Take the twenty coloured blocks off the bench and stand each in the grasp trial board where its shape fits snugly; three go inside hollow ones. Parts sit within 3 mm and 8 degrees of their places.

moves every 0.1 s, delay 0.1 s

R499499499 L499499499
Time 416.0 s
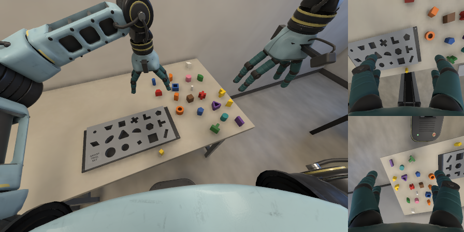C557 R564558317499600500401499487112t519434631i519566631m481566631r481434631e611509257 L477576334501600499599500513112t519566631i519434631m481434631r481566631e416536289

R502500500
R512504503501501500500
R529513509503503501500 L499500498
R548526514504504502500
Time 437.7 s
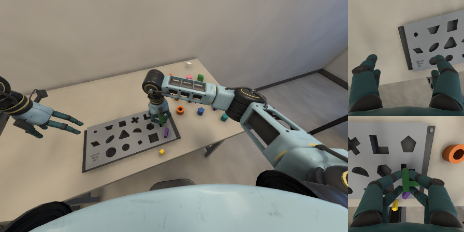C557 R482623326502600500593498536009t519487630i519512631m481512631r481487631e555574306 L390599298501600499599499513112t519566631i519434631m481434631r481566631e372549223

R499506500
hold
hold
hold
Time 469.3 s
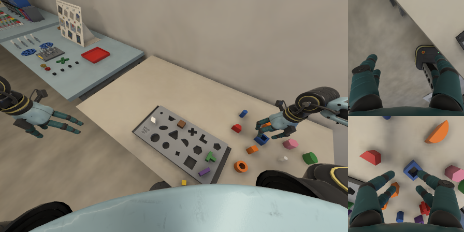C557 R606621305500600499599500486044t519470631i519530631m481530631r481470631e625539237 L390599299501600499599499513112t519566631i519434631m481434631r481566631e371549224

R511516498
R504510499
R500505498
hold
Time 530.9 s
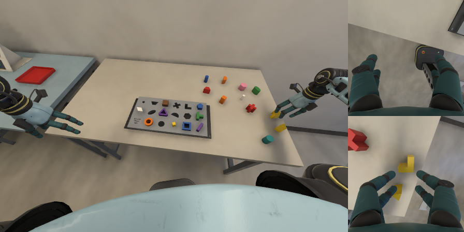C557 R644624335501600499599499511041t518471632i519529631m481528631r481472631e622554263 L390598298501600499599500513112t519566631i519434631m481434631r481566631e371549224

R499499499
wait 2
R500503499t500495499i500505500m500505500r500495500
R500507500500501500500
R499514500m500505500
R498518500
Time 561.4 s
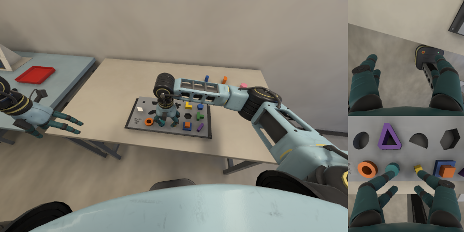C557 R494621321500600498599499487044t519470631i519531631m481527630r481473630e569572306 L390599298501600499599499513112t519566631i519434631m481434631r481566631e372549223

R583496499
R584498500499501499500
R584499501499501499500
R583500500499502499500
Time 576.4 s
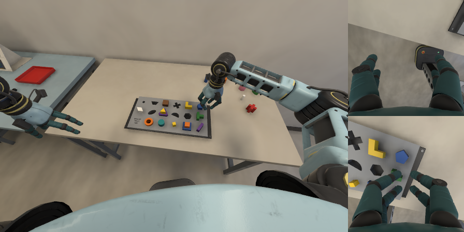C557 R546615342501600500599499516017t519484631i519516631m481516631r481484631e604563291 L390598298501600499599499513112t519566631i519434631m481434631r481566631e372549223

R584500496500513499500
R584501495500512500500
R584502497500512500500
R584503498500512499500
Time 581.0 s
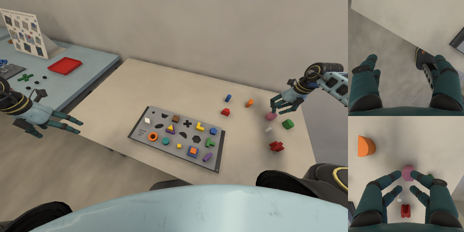C557 R634621340501600499597499478017t519484631i519516631m481516631r481484631e622555264 L390598298501600499599500513112t519566631i519434631m481434631r481566631e371549224

R503501496t500490500i500510500m500511500r500490499
R505504494500501500500r500490500
R505509494
R504512495m500504500
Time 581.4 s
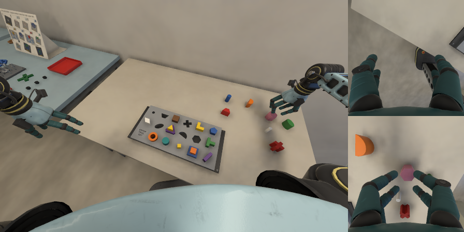C557 R635622339501600499597499477033t519475631i519524631m481524631r481476631e622554264 L390598298501600499599500513112t519566631i519434631m481434631r481566631e371549224

R502511497r500498500
R500508499
hold
hold
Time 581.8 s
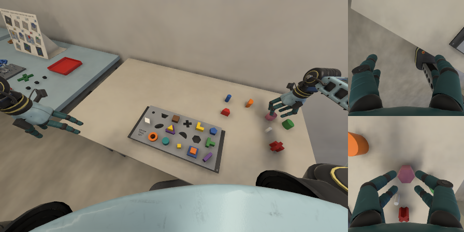C557 R636625338500600499597499477036t519474631i519526631m481526631r481474631e622555264 L390598298501600499599500513112t519566631i519434631m481434631r481566631e371549224

R500500499
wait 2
R500502499
R500505499
R500509499
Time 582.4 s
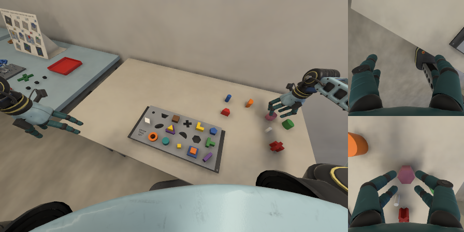C557 R636626338501600499597499477036t519474631i519526631m481526631r481473631e622555264 L390598298501600499599500513112t519566631i519434631m481434631r481566631e371549224

R499512499
R499513499
R499511500
R500507499
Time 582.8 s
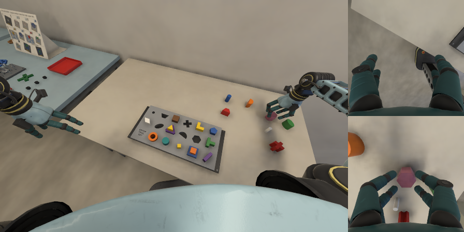C557 R636630338501600499597499477036t519474631i519526631m481526631r481473631e622556265 L390598298501600499599500513112t519566631i519434631m481434631r481566631e371549224

R500503499
hold
hold
Rt500506500i500495500m500495500r500506500
Rt500512500i500489500m500488500r500512500
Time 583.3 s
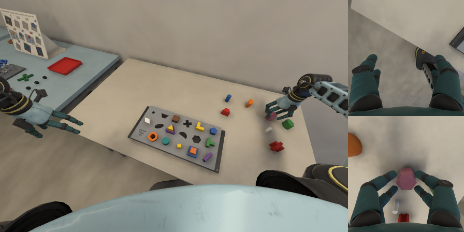C557 R636632338501600499597499477036t519474631i519526631m481526631r481473631e621557265 L390598298501600499599500513112t519566631i519434631m481434631r481566631e371549224

R501500499i500489500
Rt500502499i500495499m500495499r500505499
Rt500504498i500491497m500492497r500508497
R500500499t500507496i500487495m500488495r500512495
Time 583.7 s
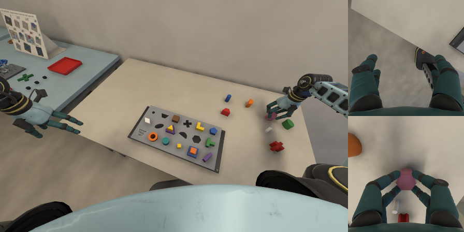C557 R636632338501600499597499477022t519481631i519520631m481519631r481481631e621557266 L390598298501600499599500513112t519566631i519434631m481434631r481566631e371549224

Rt500506498i500491497m500491497r500509497
Rm500492497
R500497500r500508497
R500488499
R498477498
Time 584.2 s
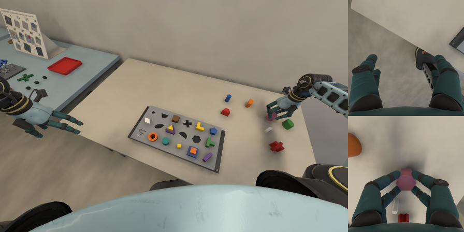C557 R636632338501600499597499477020t519482630i519518630m481518630r481482631e621557266 L390598298501600499599500513112t519566631i519434631m481434631r481566631e371549224

R488464494
R473457489
R453462482t500506498i500490496m500491497r500510496
R437473477t500507498i500488496m500489496r500512496
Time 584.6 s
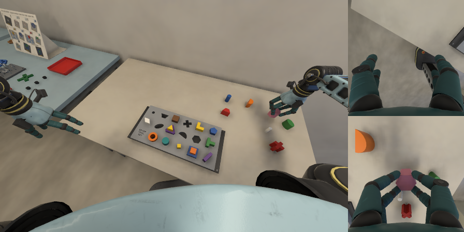C557 R631620336501600500597499477020t519482630i519518630m481518630r481482630e623553262 L390598298500600499599500513112t519566631i519434631m481434631r481566631e371549224

R425485475t499509497i500486495m500488495r500513495
R419494474499499501500
R417498473
R418500473t500508497
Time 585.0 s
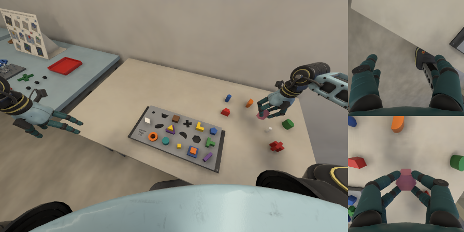C557 R607615329502600500597498477020t519482630i519518630m481517630r481483630e625549255 L390598298501600499599500513112t519566631i519434631m481434631r481566631e371549224

R420498472499499501500
R421497471499498501500
R422498472
R422501474
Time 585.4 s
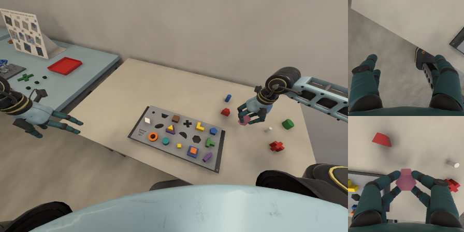C557 R581615320502600500598498479020t519482630i519518630m481517630r481483630e624550257 L390598298501600499599500513112t519566631i519434631m481434631r481566631e371549224

R421502475500499502500e485522540
R421502476e479526546
R422501475500498501500e472528551
R424503474
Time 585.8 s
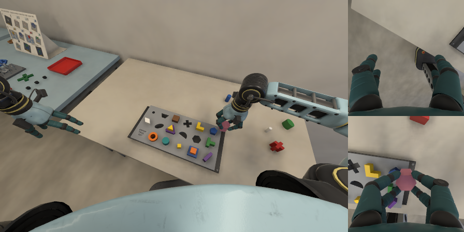C557 R555616312501600500598499480020t519482630i519518630m481517630r481483630e620557269 L390598298500600499599500513112t519566631i519434631m481434631r481566631e372549224

R430509476
R439516479
R457521484
R474521489
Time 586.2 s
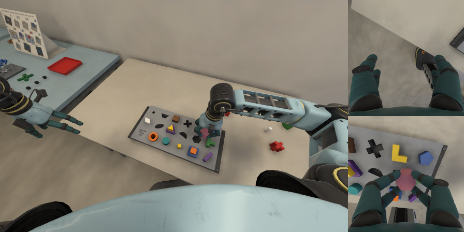C557 R531620304502600499598498481020t519482630i519518630m481517630r481483630e605570288 L390598298501600499599500513112t519566631i519434631m481434631r481566631e372549224

R487516494
R495510497
hold
Rt499504499i500491497m500493498r500507498
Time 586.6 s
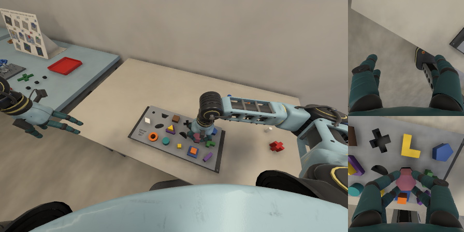C557 R527624303501600499598499481020t519482630i519518630m481517630r481483630e602573289 L390598298501600499599499513112t519566631i519434631m481434631r481566631e372549224

hold
hold
hold
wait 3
R501500499
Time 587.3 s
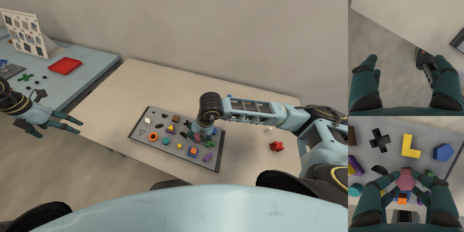C557 R527625303501600499598499481020t519482630i519518630m481518630r481482630e602573289 L390598298501600499599499513112t519566631i519434631m481434631r481566631e372549224

hold
R502500498
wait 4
R500501500500499500500
R500503500
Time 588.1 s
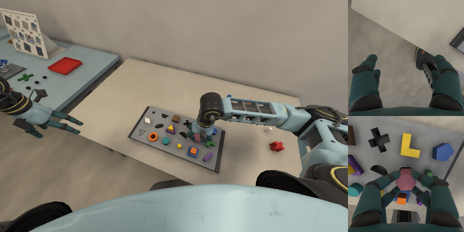C557 R528625303501600499598499481020t519482630i519518630m481518630r481482630e603573289 L390598298501600499599499513112t519566631i519434631m481434631r481566631e372549224

R500505500500499501500
R501507499
hold
R501503499
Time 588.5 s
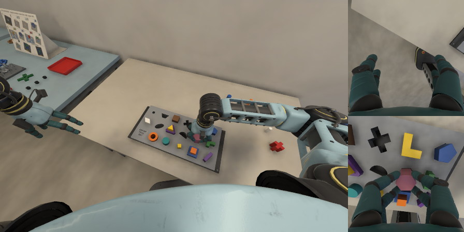C557 R528626303500600499598499482020t519482630i519518630m481518630r481482630e603573288 L390598298501600499599499513112t519566631i519434631m481434631r481566631e372549224

hold
hold
hold
R501503500
R500507500
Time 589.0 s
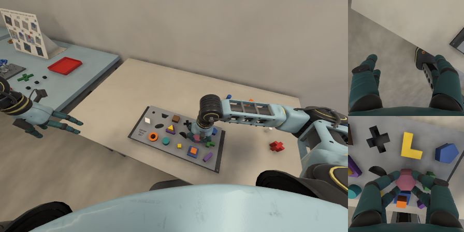C557 R528627303500600499598500482020t519482630i519518630m481518630r481482630e603574288 L390598298501600499599499513112t519566631i519434631m481434631r481566631e372549224

R500510500
R500509499
R501506499
hold
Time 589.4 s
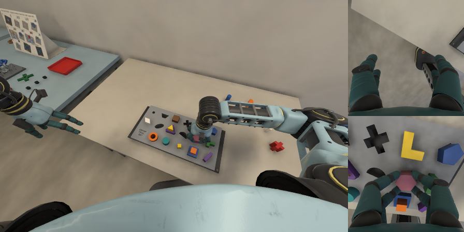C557 R527630303500600499598500482020t519482630i519518630m481518630r481482630e602575288 L390598298501600499599499513112t519566631i519434631m481434631r481566631e372549224

hold
R501500499t500504499i500492498m500494499r500507498
R501499499t500501499i500497499m500498499r500502499
R501498499t500499500i500501500m500501500r500499500
Rt500497500i500503500m500503500r500497500
R501498499t500496500i500504500m500504500r500496500
R501496499
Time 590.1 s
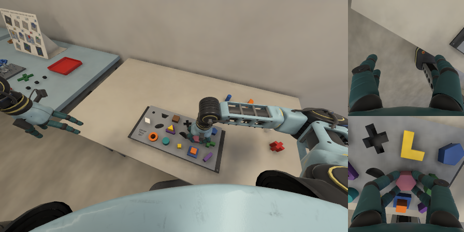C557 R527630303500600499598500482024t519480630i519520631m481519630r481481631e602575288 L390598298501600499599499513112t519566631i519434631m481434631r481566631e372549224

R502489499
R506480500500501500500t500499500i500502500m500502500r500498500
R520473501500503500500t500499501m500502501
R536471502500506500500t500499501m500502501r500498501
